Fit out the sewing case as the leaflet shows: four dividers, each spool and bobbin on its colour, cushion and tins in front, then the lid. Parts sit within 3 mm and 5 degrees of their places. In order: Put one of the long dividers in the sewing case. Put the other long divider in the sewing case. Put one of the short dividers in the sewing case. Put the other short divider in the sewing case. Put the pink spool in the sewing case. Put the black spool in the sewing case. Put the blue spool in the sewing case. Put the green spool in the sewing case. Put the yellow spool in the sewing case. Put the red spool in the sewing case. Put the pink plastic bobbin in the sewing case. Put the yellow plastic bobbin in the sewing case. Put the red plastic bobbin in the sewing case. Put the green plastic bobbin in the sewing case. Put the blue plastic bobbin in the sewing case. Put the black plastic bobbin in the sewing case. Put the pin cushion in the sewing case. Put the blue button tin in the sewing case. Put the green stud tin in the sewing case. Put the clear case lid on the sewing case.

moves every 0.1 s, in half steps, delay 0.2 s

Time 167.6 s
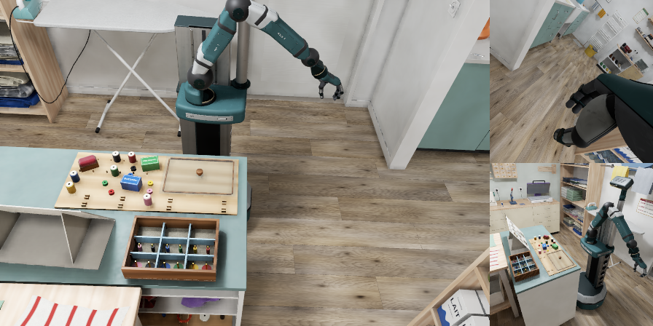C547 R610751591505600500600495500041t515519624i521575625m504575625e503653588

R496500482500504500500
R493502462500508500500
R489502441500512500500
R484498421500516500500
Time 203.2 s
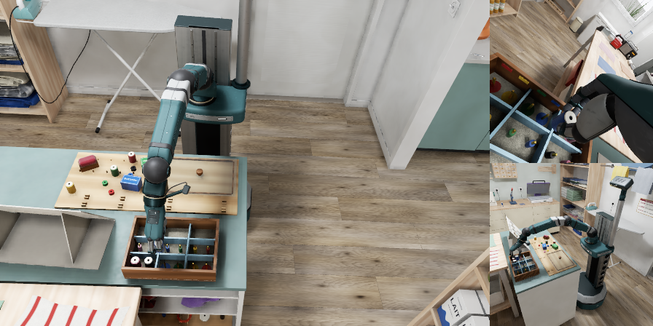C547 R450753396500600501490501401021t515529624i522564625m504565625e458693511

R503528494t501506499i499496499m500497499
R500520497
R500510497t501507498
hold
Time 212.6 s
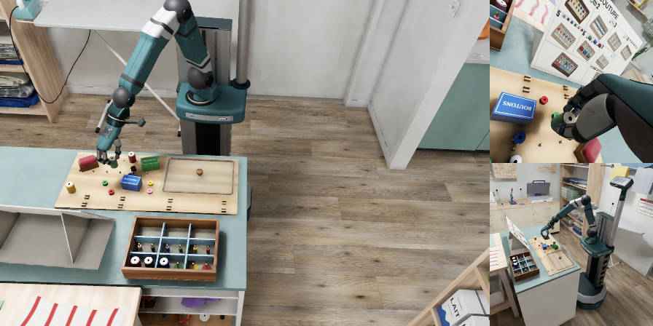C547 R395752482500600500443500418021t516528625i521563625m504564625e450649566

R567498414500480500500t500510498
R568498413500480500500i500494499
R566498413500480500500t500512497m500496499
R566500413500482500500i500493498
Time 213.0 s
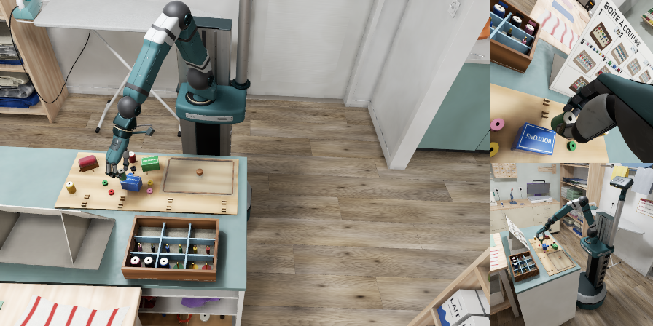C547 R408752465500600501455500410021t515528625i521563625m504564625e451651558

R567502411499482499500
R570500411499482499500m500495498
R571498410497482500500
R576498411497484500500
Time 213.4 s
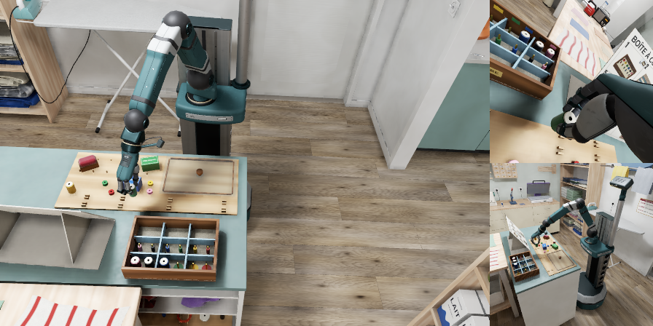C547 R421752447500600501468501405020t515528625i522563625m504565626e452656548

R577500413499484499500
R571500413499486499500
R567502411499486499500
R564502408497486500500
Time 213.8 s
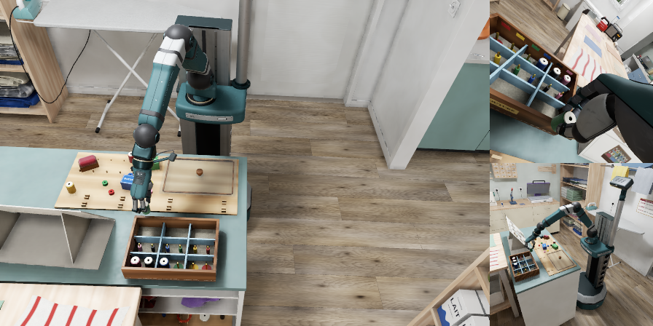C547 R435752429500600501479501402020t515528625i521562625m504564626e455663537

R563502410499486501500
R561502411499488501500
R563502413499490499500
R560502421499490499500
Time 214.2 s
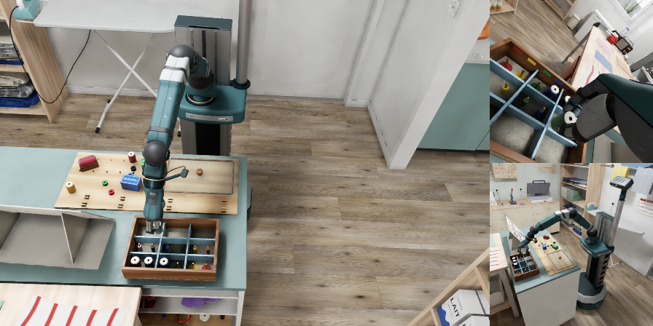C547 R448752411500600501489501401020t515528625i521562625m504564626e458675524

R553502431497492500500
R546506444497492500500
R536512454
R521524470t501509498i499495499
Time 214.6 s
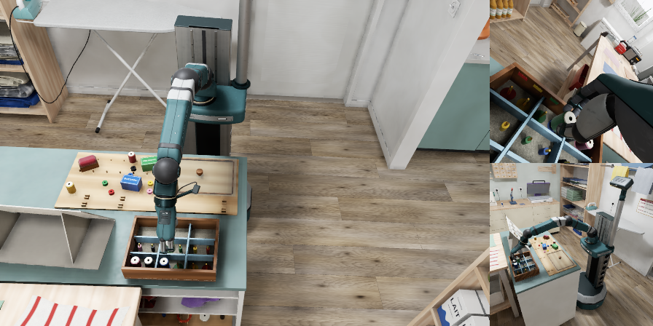C547 R459753396500600501495501400020t515528625i521562625m504564625e462690513

R507532487t501508498i499496499m500496499
R501528499
R500520500499498501500t500508498
hold
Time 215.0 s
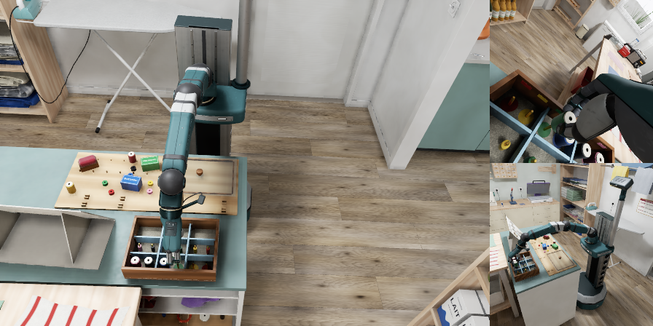C547 R462758392500600500496500400020t515528625i521563626m503564626e463697509

R500502500500500500500
hold
hold
R501504501
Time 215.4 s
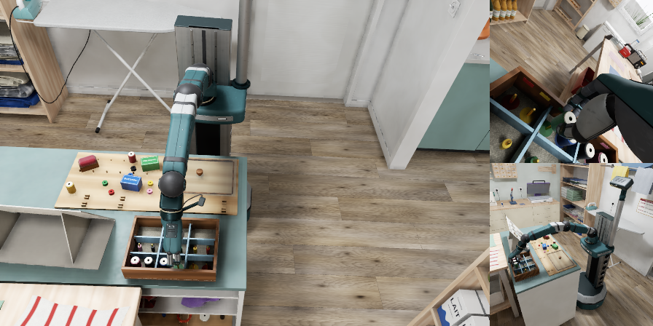C547 R462760392500600500496500400020t515528625i521563626m503564626e463697509

R503506500
R503508500
R503510500
R501514501
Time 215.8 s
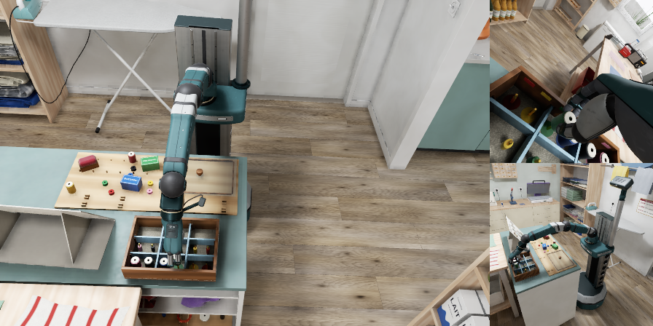C547 R462761392500600500496500400020t515528625i521563626m503564626e463698509

R500516503
R499516501
R499512501
R500508500
